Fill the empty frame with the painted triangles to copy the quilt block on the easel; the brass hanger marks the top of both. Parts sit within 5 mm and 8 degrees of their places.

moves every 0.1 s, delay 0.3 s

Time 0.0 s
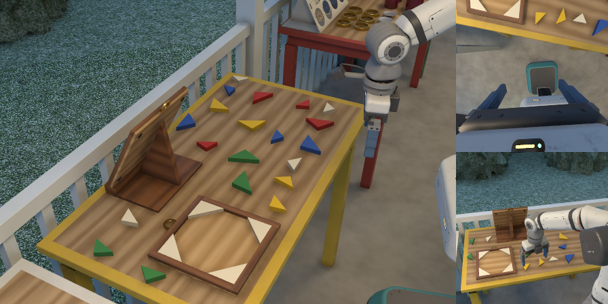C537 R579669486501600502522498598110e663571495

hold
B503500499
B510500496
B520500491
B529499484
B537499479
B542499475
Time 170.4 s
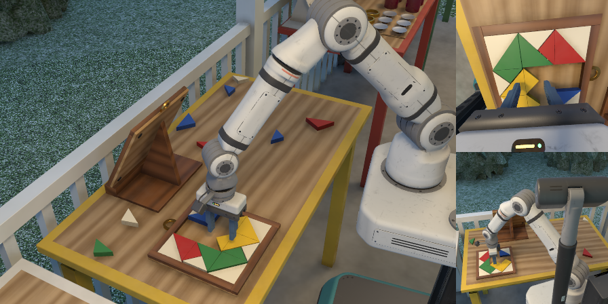C537 R494730474498600502412498547049e553600491

R500500501 B535499477
B529498479
R501499500 B521498485
R501499499
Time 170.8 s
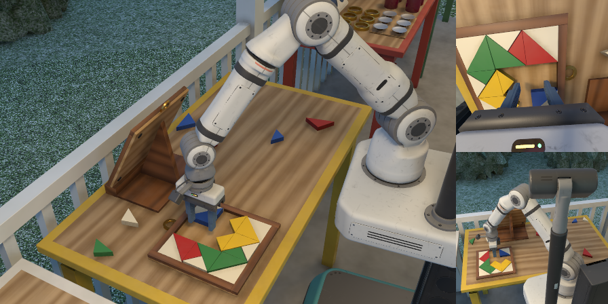C537 R480730484499600501413498550049e539600498

hold
hold
hold
hold
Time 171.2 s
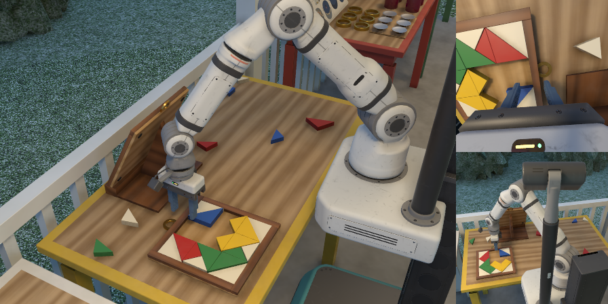C537 R470730493499600501415498553049e531600505

hold
R500495500 B500500500
R500492499
R499489496500496500500
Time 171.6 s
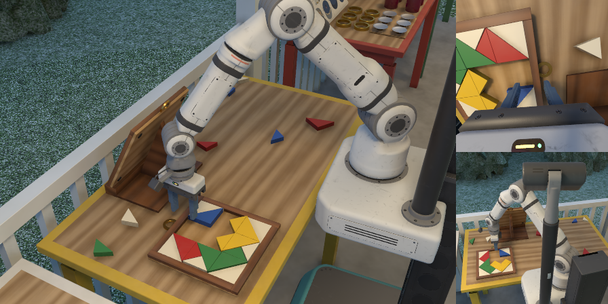C537 R470730493499600501415498553049e530600505

R498489491500492500500
R496492486500488500500
R496497483500485500500
R495499483500483500500
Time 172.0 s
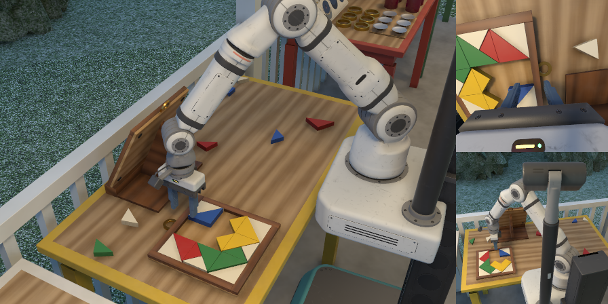C537 R470727491499600501413498550049e532598504

R492500483500482500500
R490500484500482500500
R489501485500483500500
R487500487500483500500
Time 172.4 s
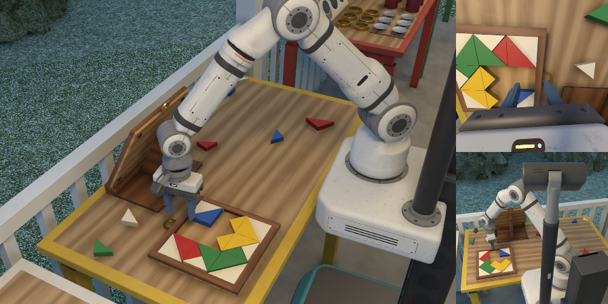C537 R468725484498600501404498529049e532600501

R484500488500482500500
R481500488500482500500
R479499488500483500500
R477500489499483500500
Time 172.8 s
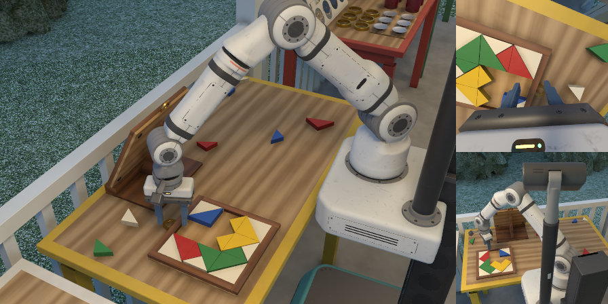C537 R462725478498600501400498502049e528604497

R475501491499483500500
R472501493500483501500
R468500494500483501500
R466500495500483500500
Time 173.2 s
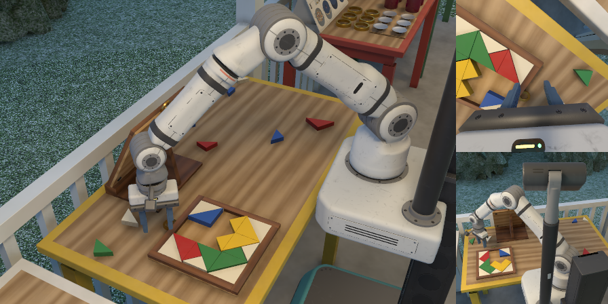C537 R453725473499600500403499476049e523610495

R465500496500482500500
R464501497500482501500
R463501499500483501500
R461505501500483500500
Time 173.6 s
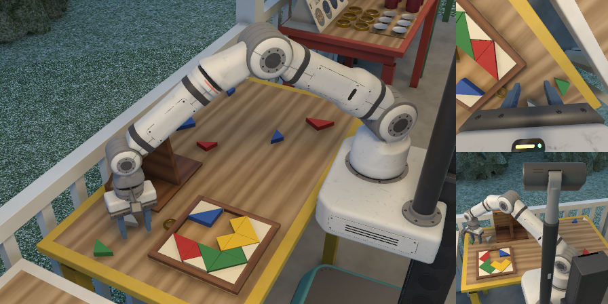C537 R439726470499600500413499452049e516622494

R462509501500484500500
R475517501499490501500
R489522500499496501500
R498518500500499501500
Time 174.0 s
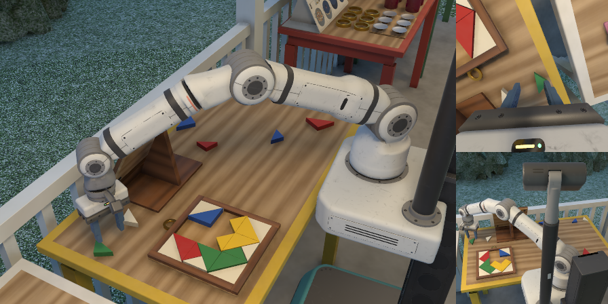C537 R423727470499600500428499430049e507641494

R500511500
R500504500
hold
hold
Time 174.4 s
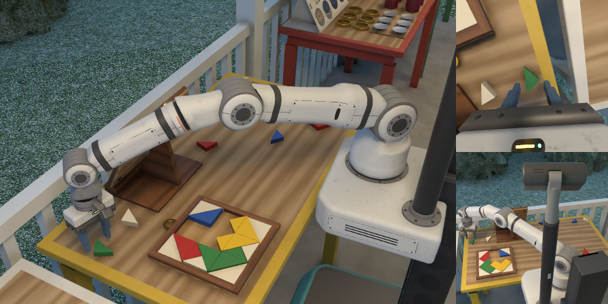C537 R418735470498600499433498426049e505648494

R501500500
hold
hold
R500501499500500500503
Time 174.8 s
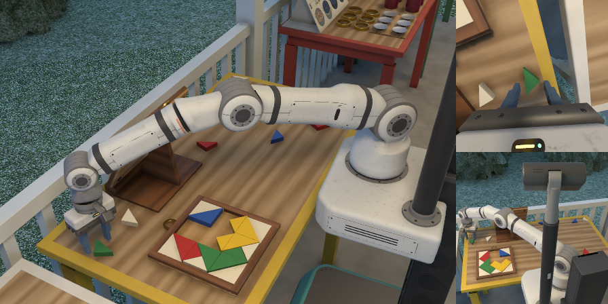C537 R418735470498600499433498426049e505648494

R500503498500499500495
R500505498
R501507498500500500490
R501506498
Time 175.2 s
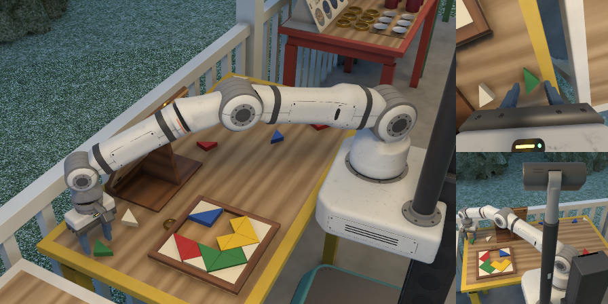C537 R418736469498600499433498425052e505649494

R501504499
hold
hold
hold
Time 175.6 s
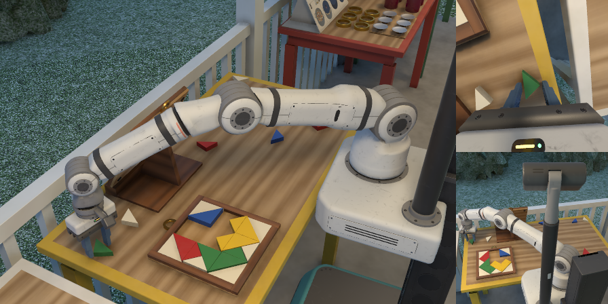C537 R418739469498600499433498425042e504650493

R500500500
R500501501500500500487
hold
hold
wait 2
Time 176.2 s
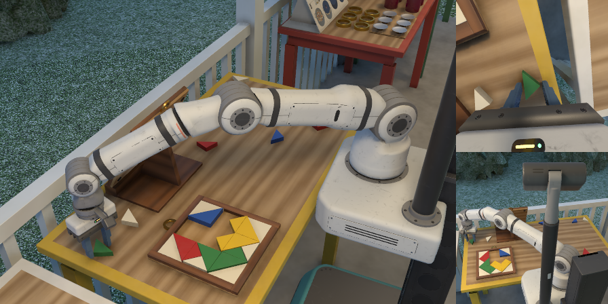C537 R418739469498600499433498425038e504650493

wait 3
R500496500
R500491500
R500484499
R502479499
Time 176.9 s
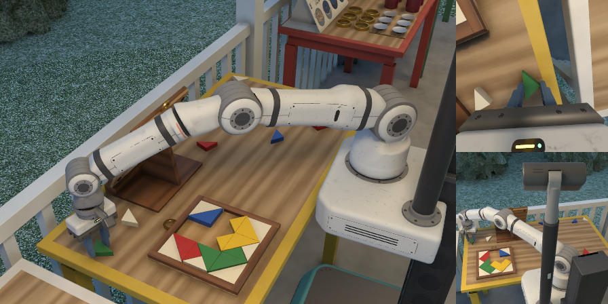C537 R418739469498600499433498425033e504650493

R506476499500505500500
R509477500500511500500
R513485500500515500500
R515494500500517499500
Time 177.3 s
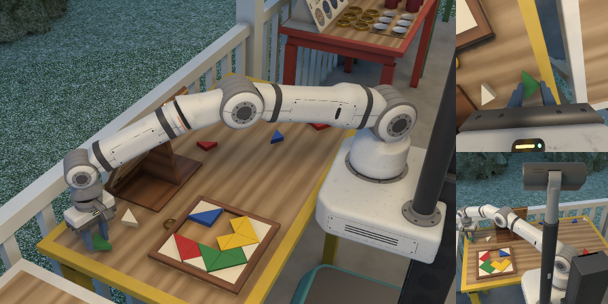C537 R419730469498600499431498427033e506644493

R516498500500518499500
R516499501500519500500
R515498501500519500500
R515498501500518500500
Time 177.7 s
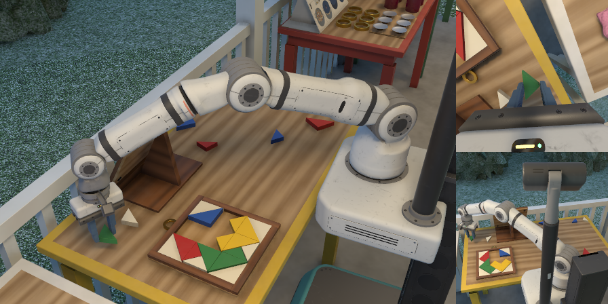C537 R425727469498600499416498446033e510634494

R515500501500518500500
R515500500500518500500
R515500501500518499500
R515499502500518499500
